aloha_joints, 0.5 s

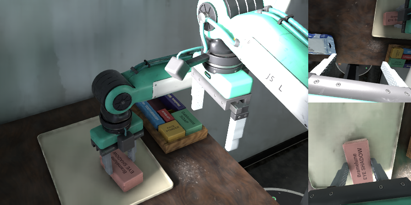R joints 16 -5 -7 77 -3 -93 83, 567 -157 42, 0 0 -100, -97 -26 0, 54. L joints 46 17 -72 111 51 -105 82, 424 -9 240, 0 0 -100, 0 -100 0, 110. Torso joints 850. Camera 696 360 620, -31 -74 -60, -92 39 0
[0.806, 0.289, -1.264, 1.932, 0.885, -1.837, 1.431, 1.00, 0.276, -0.094, -0.124, 1.339, -0.058, -1.626, 1.454, 0.49, 0.850]

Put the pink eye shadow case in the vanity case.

[0.807, 0.289, -1.264, 1.933, 0.885, -1.838, 1.431, 1.00, 0.276, -0.092, -0.126, 1.455, -0.056, -1.742, 1.449, 0.40, 0.850]
